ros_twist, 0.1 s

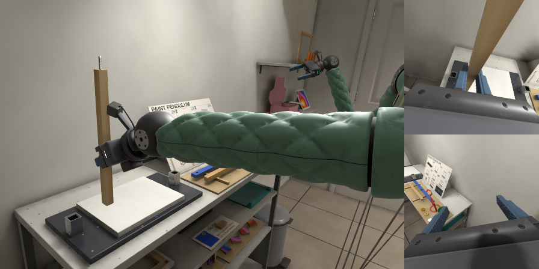R 573 -515 409, 84 43 -34, 54 -76 36, 110. L 830 693 219, 85 -17 -50, -20 -98 0, 19. Base. Camera 379 1115 465, 41 -87 -28, -90 -44 6

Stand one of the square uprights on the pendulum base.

right_twist: {linear: {x: 0.000, y: 0.000, z: 0.000}, angular: {x: 0.00, y: 0.00, z: 0.00}}
right_gripper: {position: 0.110}
left_twist: {linear: {x: 0.027, y: 0.019, z: -0.002}, angular: {x: 0.00, y: 0.00, z: 0.00}}
left_gripper: {position: 0.009}
cmd_vel: {linear: {x: 0.000, y: 0.000}, angular: {z: 0.00}}
